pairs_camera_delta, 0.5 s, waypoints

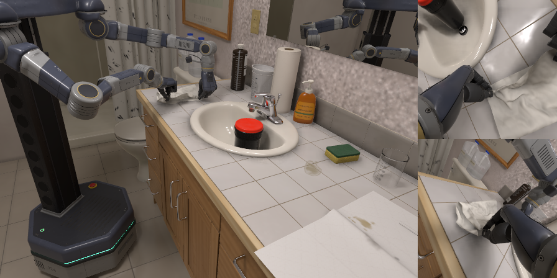R -191 -197 1339, 12 69 71, 45 -68 58, 0, tips 14 41 125, 16 53 126, 6 45 63, -10 43 56, -22 42 51. L -44 -212 1421, -35 53 77, -40 -83 39, 0, tips 14 -41 126, 18 -53 126, 7 -45 63, -10 -43 56, -22 -42 51. Camera 1324, 3 -87 -49

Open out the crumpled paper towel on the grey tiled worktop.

R: position x=+0 y=+2 z=+1 rotation rx=-1.1 ry=+0.6 rz=+0.9 grip=+1 thumb thumb_x=+2 thumb_y=+13 thumb_z=-4 index index_x=+3 index_y=-14 index_z=-5 middle middle_x=+0 middle_y=+0 middle_z=+0 ring ring_x=+0 ring_y=+0 ring_z=+0 little little_x=+1 little_y=-1 little_z=+0 | L: position x=+0 y=+2 z=+1 rotation rx=-0.4 ry=+0.2 rz=-0.2 thumb thumb_x=+2 thumb_y=-20 thumb_z=-7 index index_x=+2 index_y=+18 index_z=-8 middle middle_x=+0 middle_y=+0 middle_z=+0 ring ring_x=+0 ring_y=+0 ring_z=+0 little little_x=+1 little_y=+1 little_z=+1
